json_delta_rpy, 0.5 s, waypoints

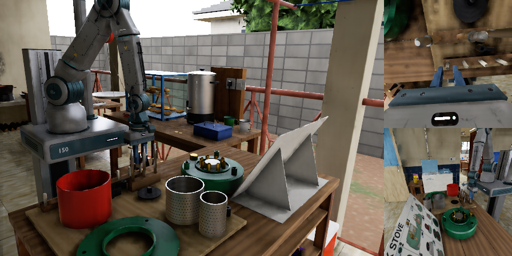R 331 158 885, 0 0 -100, 0 -100 0, 24. Camera 1156 -418 1279, -67 70 -26, 72 69 2

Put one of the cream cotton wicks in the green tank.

{"arm": {"position": {"x": 0.0, "y": 0.0, "z": -26.0}}}
